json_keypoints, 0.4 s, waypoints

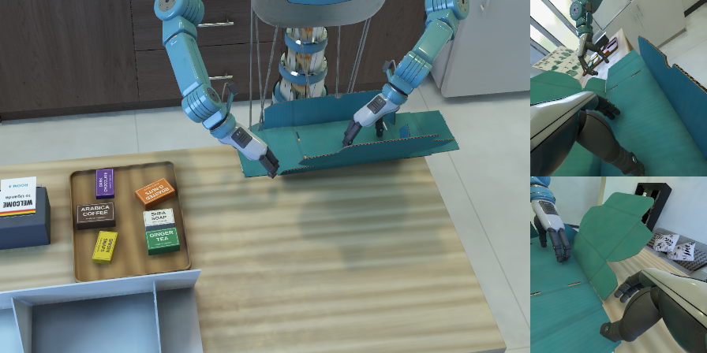R 545 -232 847, -20 35 -92, 82 58 4, 51, tips 15 14 124, 21 80 125, 4 80 126. L 475 40 819, 0 0 -100, -39 92 0, 89, tips 15 5 125, 21 -98 126, 4 -99 126. Base. Camera 1846 -529 2222, -67 16 -73, 18 98 5
{"right": {"points": [569.1, -273.3, 957.3, 516.3, -252.6, 845.7, 574.5, -211.3, 848.7], "thumb": [15.0, 13.7, 124.3], "index": [21.0, 79.8, 125.4], "middle": [4.0, 80.4, 125.6]}, "left": {"points": [474.8, 40.0, 938.7, 454.0, 90.7, 818.9, 496.0, -9.8, 818.6], "thumb": [15.0, 5.4, 124.8], "index": [21.2, -98.3, 125.5], "middle": [3.7, -98.7, 125.7]}, "base": [0.0, 0.0, 0.000]}

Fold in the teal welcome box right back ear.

{"right": {"points": [586.7, -236.5, 931.4, 535.8, -206.3, 820.9, 600.6, -174.4, 823.4], "thumb": [15.1, 13.7, 124.6], "index": [21.0, 80.0, 125.4], "middle": [4.0, 80.3, 125.1]}, "left": {"points": [474.8, 40.0, 924.7, 454.0, 90.6, 804.9, 496.0, -9.7, 804.6], "thumb": [15.1, 5.4, 124.8], "middle": [3.7, -98.9, 125.7]}, "base": [0.3, -0.7, 0.000]}
